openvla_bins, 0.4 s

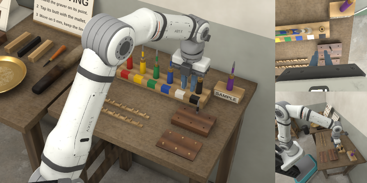R 166 -18 1372, 1 73 68, 87 33 -37, 19. Base. Camera 1039, -1 -74 -68

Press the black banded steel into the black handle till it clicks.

149 148 120 128 128 128 45 128 128 128
